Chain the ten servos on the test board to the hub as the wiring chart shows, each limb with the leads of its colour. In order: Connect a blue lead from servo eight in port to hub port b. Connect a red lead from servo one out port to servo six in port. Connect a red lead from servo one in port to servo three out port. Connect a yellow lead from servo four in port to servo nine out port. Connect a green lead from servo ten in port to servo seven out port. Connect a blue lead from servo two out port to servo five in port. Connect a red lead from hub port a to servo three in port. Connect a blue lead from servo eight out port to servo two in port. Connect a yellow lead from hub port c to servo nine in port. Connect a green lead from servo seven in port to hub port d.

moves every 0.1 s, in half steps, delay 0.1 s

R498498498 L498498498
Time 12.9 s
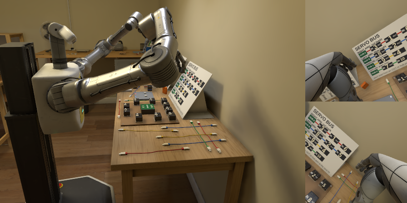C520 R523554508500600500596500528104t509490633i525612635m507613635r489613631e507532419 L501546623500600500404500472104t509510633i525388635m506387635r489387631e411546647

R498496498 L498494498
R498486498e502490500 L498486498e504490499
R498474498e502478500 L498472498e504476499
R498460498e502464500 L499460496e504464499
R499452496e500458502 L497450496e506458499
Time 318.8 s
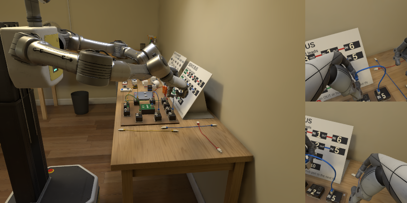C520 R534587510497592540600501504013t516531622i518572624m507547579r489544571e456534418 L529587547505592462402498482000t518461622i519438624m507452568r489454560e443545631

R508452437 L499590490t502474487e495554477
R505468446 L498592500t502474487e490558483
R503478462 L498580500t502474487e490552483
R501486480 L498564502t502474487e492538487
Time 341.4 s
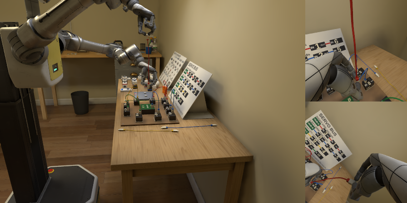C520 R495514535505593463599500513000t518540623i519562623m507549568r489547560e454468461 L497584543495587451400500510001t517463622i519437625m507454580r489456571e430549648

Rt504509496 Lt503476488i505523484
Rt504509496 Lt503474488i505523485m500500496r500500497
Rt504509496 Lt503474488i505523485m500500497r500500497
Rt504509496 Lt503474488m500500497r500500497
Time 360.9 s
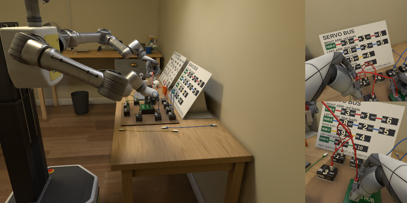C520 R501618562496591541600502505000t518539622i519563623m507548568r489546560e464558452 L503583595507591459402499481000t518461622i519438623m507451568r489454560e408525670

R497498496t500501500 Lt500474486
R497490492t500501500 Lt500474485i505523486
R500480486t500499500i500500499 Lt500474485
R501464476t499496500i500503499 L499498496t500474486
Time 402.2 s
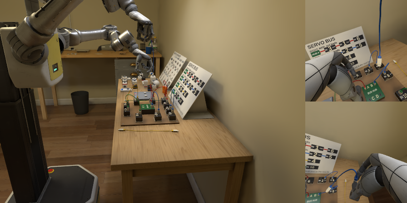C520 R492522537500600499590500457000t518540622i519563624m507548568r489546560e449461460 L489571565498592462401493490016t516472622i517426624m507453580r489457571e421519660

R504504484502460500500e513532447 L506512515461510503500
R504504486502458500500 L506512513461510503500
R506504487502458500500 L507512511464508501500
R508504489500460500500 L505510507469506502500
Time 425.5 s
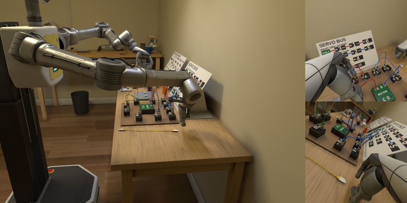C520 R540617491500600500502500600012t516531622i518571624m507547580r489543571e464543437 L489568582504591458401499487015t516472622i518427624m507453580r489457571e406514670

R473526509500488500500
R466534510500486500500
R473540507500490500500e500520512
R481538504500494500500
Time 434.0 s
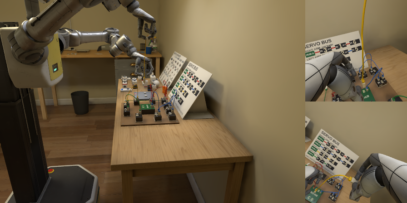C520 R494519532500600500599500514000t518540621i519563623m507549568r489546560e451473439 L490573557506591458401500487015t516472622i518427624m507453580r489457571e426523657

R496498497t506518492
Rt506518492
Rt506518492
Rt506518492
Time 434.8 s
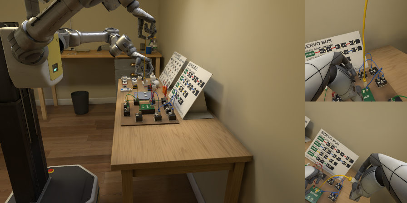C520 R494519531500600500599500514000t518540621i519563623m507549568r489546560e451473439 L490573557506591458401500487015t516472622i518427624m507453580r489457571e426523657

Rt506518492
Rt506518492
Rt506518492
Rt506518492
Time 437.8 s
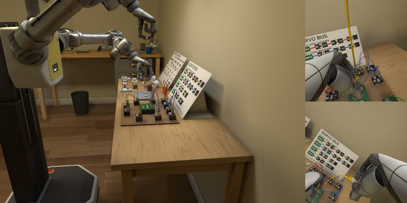C520 R494519531500600500599500514000t518540621i519563623m507549568r489546560e451473439 L491578550503591458401496483000t518461622i519436624m507453580r489457571e432527650

Rt506518492 Lt503475488i503524484r500500497
Rt506518492 Lt503474488i501524485m500500497r500500497
Rt506518492 Lt503474487m500500497r500500497
Rt506518492 Lt503474487m500500497r500499497
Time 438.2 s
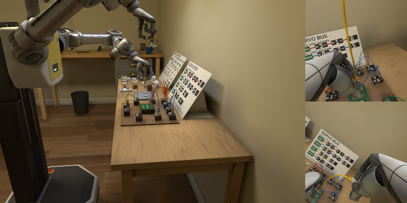C520 R494519531500600500599500514000t518540621i519563623m507549568r489546560e451473439 L491578550503591458401496483000t518461622i519438623m507453575r489456567e432527650

Rt506518492 Lt503474487m500500497r500499497
R499504496502502500500t506518492 L497492504t503474487m500500497r500499497
R499510490506502501500t506518492 L498484512502502498500t503474487m500500497r500499497
R501520480512500502500t506518492 L499466526504502499500t503474487m500499497
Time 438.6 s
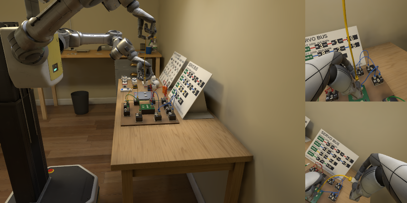C520 R494519531500600501599500513000t518540621i519563623m507549568r489546560e451473438 L491578550503591458401496483000t518461622i519437623m507453571r489455563e432527650

R502530472516500502500t506518492 L497450538506504497500t503474487r500499498
R504544466522500503500t506518492 L496432544510504497500t503474487m500499499r500499499e473436525
R505556464526500503500t506518492 L498422546514504498500t503474487m500499499e473422519
R504570470530500504500t506518492 L500412534518504500500t503474487
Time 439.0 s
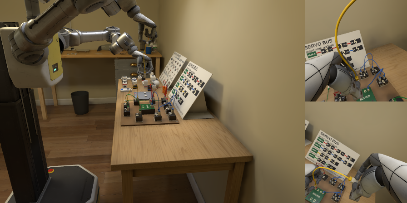C520 R495526527499599511599500513000t518540621i519563623m507549568r489546560e450479429 L491569558504593462401498485000t518461622i519437623m507452568r489454560e428519655

R502582482532500504500t506518492 L500408516520504501500t503474487
R499594494534500504500t506518492e500582452 L500406498524502501500t503474487
R497600504534500504500t506518492e503588460 L500404486528500504500t503474487
R496600516536500505500t506518492e508600469 L501408476528500504500t503474487
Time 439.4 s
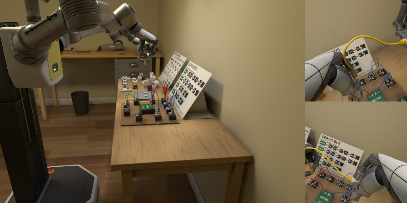C520 R496542524496595532599500513000t518540621i519563623m507549568r489546560e449494417 L491551562504597475401500488000t518461622i519437623m507451567r489454560e426502654

R495600526536500505500t506518492e513612479 L500414472526500503500t503474487
R493594535534500504500t506518492e515620492 L502424472522500503500t503474487
R492586545532502504500t506518492e518620502 L501434474518500502500t503474487
R492570547528502504500t506518492e513610512 L501450478514500502500t503474487
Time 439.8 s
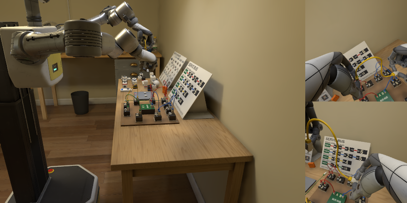C520 R495561529493584553599500513000t518540621i519563622m507549568r489546560e451514412 L492534558501600492401500488000t518461622i519437623m507451567r489454560e430487642

R493554541522500501500t505516493i502486493e508590513 L498462484510500501500t503474487
R494534528514500500500t502507498i501494498 L497476492t503474487
R496516518508500499500t500499500i501500500 L499486496502500500500t503474487
Ri500501500 L498496500t503474487
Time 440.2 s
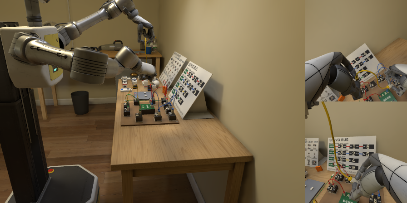C520 R494573537491575565599500513000t518540622i519563623m507549568r489546560e453532415 L492526555500600499401500488000t518461622i519437623m507451567r489454560e432480635

Rt500501500i500499500 Lt503474487
R497496496496500499500t500501500 Lt503474487
R495494491490500499500t500500499i500500499 Lt503474487
R496490483480500497500t499494500i499505500m500499504r500499504 Lt503474487
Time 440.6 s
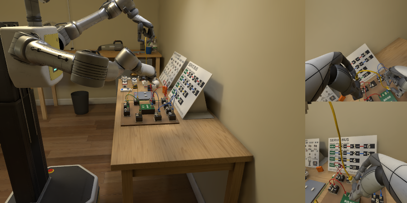C520 R494574538492575566599500513001t518539622i519564623m507549568r489546560e453533415 L492526554500600500401500488000t518461622i519437623m507451567r489454560e432480635

R495490479472500496500t498490500i498510500m500499506r500499506 Lt503474487
R493488477470500496500i499508501m500500506r500499506 Lt503474487
R493488479472500496500t499494501m500500506r500499506 Lt503474487
R494490481478500497500m500499505r500499505 Lt503474487
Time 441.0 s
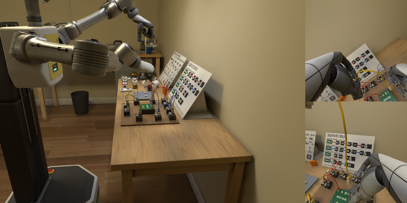C520 R494572533494585553599500513014t516530622i518572623m507548574r489545566e454524416 L492526554500600500401500488000t518461622i519437623m507451567r489454560e432480635

R496494487484500498500m500499504 Lt503474487
R499496494490500499500 Lt503474487
Rm500500502 Lt503474487
Lt503474487
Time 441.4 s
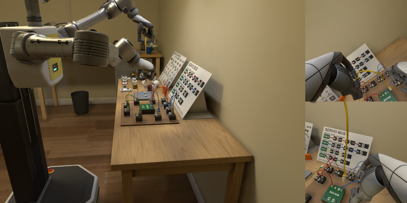C520 R493572530495590543599500513016t516528623i518573623m507547579r489544571e455518417 L492526554500600500401500488000t518461622i519437623m507451567r489454560e432480635

Lt503474487
Lt503474487
Lt503474487
Lt503474487
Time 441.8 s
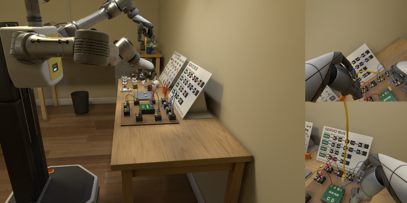C520 R493571530495591542599500513016t516528623i518573623m507547580r489544571e455518417 L492526554500600500401500488000t518461622i519437623m507451567r489454560e432480635

R497498504 L496498501t503474487
Re503494506 Lt503474487
Lt503474487
Lt503474487
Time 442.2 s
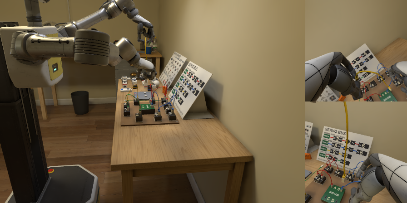C520 R493571530495591542599500513016t516528623i518573623m507547580r489544571e455518418 L492526555500600500401500488000t518461622i519437623m507451567r489454560e432480635

Lt503474487
Lt503474487
Lt503474487
Lt503474487
Lt503474487
Lt503474487
R498500502 Lt503474487
R497504508502502500500 Lt503474487
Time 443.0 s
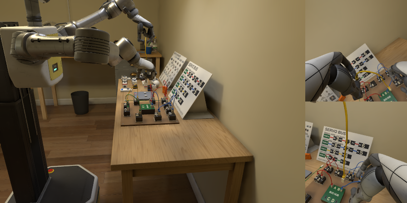C520 R493571530495591542599500513016t516528623i518573623m507547580r489544571e455517418 L492526555500600500401500488000t518461622i519437623m507451567r489454560e432480635

R498508516504502501500 Lt503474487
R498512528506502499500 Lt503474487
R497514536508502499500 Lt503474487
R497512538506502499500 Lt503474487
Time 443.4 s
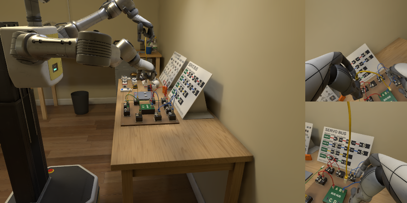C520 R494573534495589544599499512016t516528623i518573623m507547580r489544571e457520420 L492526554500600500401500488000t518461622i519437623m507451567r489454560e432480635

R496508532 Lt503474487
R495504524 Lt503474487
R496502516 Lt503474487
Lt503474487
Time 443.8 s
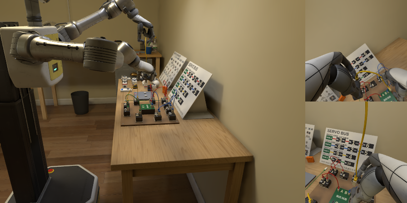C520 R493575540496588547599499511016t516528623i518573623m507547580r489544571e460525425 L492526555500600500401500488000t518461622i519437623m507451567r489454560e432480635

Lt503474487
Lt503474487
Lt503473487
R498498500500502498500 Lt503473487
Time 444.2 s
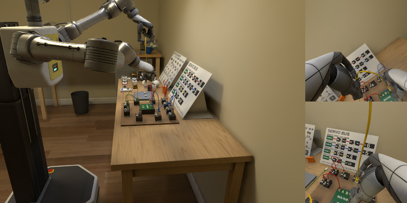C520 R493575541496588547599499511016t516528623i518573623m507547580r489544571e460525426 L492526555500600500401500488000t518461622i519437623m507451567r489454560e432480635

R499496496500506498500 Lt503474487
R499496496500510498500 Lt503474486i505524485
Lt503474486
R496498499 Lt503474486
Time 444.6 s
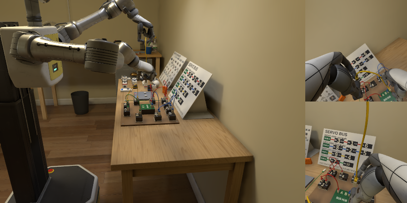C520 R494575540499588547600498506016t516528623i518573623m507547580r489544571e460526426 L492526555500600500401500488000t518460622i519437623m507451567r489454560e432480635

Lt503474486
Rt501503500i500498500 Lt503474486
Rt501506500i500495500 Lt502474487
Lt502474487
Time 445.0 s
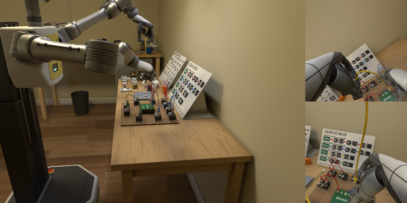C520 R493575540499588547600498506014t516529623i518572624m507547580r489544571e460526426 L492526555500600500401500488000t518460622i519437623m507451567r489454560e432480635

Rt501506500i501495500 Lt502474486
Rt501506500i501495500 Lt502474486
Rt501506500i501495500 Lt502474486
Rt501506500i500495500 Lt502474487
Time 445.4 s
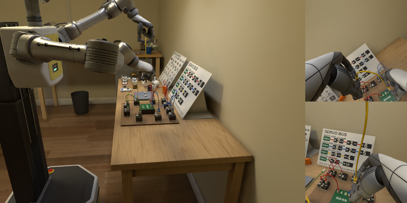C520 R493575540499588547600498506002t517538623i519565624m507547580r489544571e460526426 L492526555500600500401500488000t518460622i519437623m507451567r489454560e432480635

Rt500502499i500498499 Lt502474487
Rt501512495i502488494m500500498r500500499 Lt502474486
Rt502522489i504479487m500500496r500500497 Lt502474486
Rt503527486i505475484 Lt502474486
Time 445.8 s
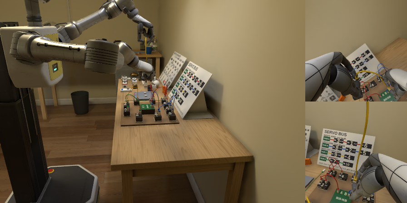C520 R493575540499588547600497506000t518540622i519563623m507547579r489544570e460526426 L492526555500600500401500488000t518460622i519437623m507451567r489454560e432480635

Rt503526487m500500497r500500497 Lt502474487
Rt503526487m500500497r500500497 Lt502474487
Rt503526487m500500497r500500497 Lt502474486
Rt503527487m500500497r500501497 Lt502474486
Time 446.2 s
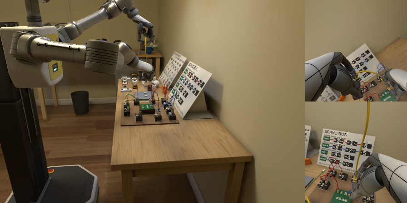C520 R493575540499588547600497506000t518540622i520563623m507547575r489544566e460526426 L492526555500600500401500488000t518460622i519437623m507451567r489454560e432480635

R498498502t503526487m500500497r500501497 L496500503t502474486
R497500506498500500500t503526487m500500497r500501497 L493508509498500498500t502474487
R494502511t503526487m500500497r500501497 L489518521494498499500t502474487
R491504519t503526487m500501497e513496522 L485534536488498498500t502474486
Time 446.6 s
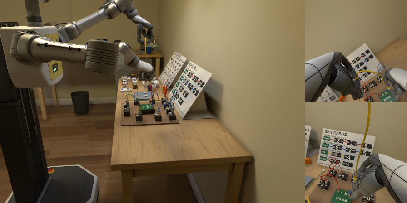C520 R493575541499588547600498506000t518540622i520563623m507547571r489545562e461526427 L491527556501600499401500487000t518460622i519437623m507451567r489454560e431481636

R490506527498498502500t503526487r500501499e514496528 L479548552484498498500t502474486
R489506535496498501500t503526487 L473562565480498497500t502474486
R487508539496498501500t503526487 L471568571478496497500t502474487
R487508539496500501500t503526487 L468574574476496497500t502474487
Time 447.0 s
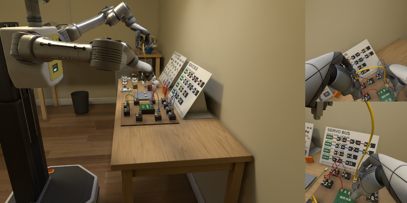C520 R492577546498589545600498507000t518540622i520563623m507548568r489546560e463525432 L488538566502599487401500486000t518460622i519437623m507451567r489454560e425489649

R487508539496500501500t503526487 L468574574476496499500t502474486e423558583
R485508538496498501500t503526487 L468574574476496499500t502474486
R487512535498498502500t503526487 L469574569476496497500t502474486
R488520531498500502500t503526487 L472576563480498497500t502474487
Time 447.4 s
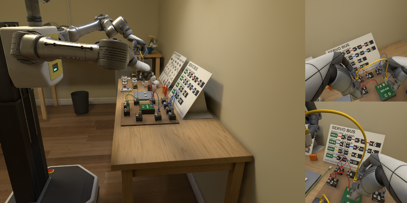C520 R489579554497591542600500508000t518540622i520563623m507548568r489546560e467527441 L482553581504596471401499483000t518460622i519437623m507451567r489454560e409501666

R490534527498500502500t503526487 L477576553482498498500t502474487
R493552519t503526487i504476485e505536527 L483576538488498498500t502474486
R495572509t503526487e500548516 L489576521492498499500t502474486
R498586502500500500500t503526487e495562507 L495572507t502474487
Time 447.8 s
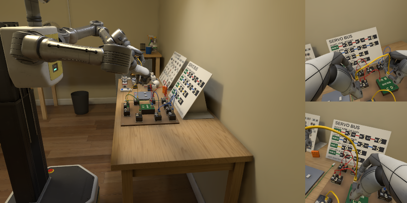C520 R488590560496591541600501508000t518540622i520563623m507548568r489546560e468534448 L477571591506592461402499481000t518460622i519437623m507451567r489454560e394514676

R498590498t503527487e491568505 L498566500t502474487
R498584498t504527487e489564505 L498550498t502474487
R496572497t504527487e489554505 L498534498t502474486
R496554497t504526487e492540503 L498518498t502474486
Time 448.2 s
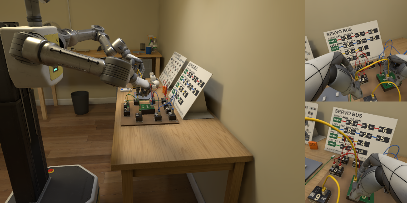C520 R488606560495591541600502508000t518540622i519563623m507548568r489546560e467544449 L477581591506591460402499481000t518460622i519437623m507451567r489454560e394520676

R499538496t504526487 Lt502474486
R498524498t504526487 Lt502474487
R498512498t504526487 Lt502474487
R498504498t504526487 Lt502474486
